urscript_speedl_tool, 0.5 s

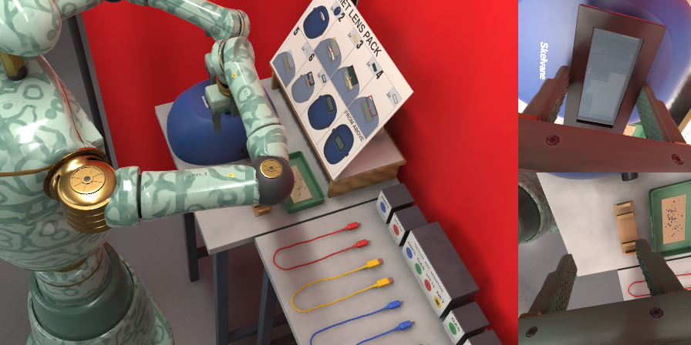R -16 1138 947, 0 100 0, 93 0 36, 61. L -27 1212 1121, 0 100 0, 93 0 36, 66. Base. Camera 2249, 3 81 58, 100 -4 0

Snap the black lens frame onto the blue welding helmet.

speedl(in_tool([0.000, 0.000, 0.000, 0.00, 0.00, 0.00]), a=5) # right
rq_move(113) # right
speedl(in_tool([-0.002, -0.001, 0.012, 0.00, 0.00, 0.00]), a=5) # left
rq_move(125) # left
set_base([0.000, 0.000, 0.000])
